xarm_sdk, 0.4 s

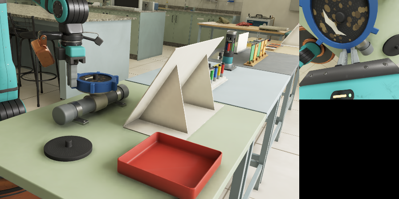R 553 -117 110, 0 0 -100, 88 -47 0, 11. Camera 1184 -812 386, -43 84 -33, 88 47 7
arm.set_servo_cartesian([552.8, -117.0, 110.1, -179.8, -0.1, 62.2])
arm.set_gripper_position(88)

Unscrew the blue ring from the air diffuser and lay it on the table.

arm.set_servo_cartesian([635.7, -113.9, 109.8, -180.1, 0.1, 123.2])
arm.set_gripper_position(0)
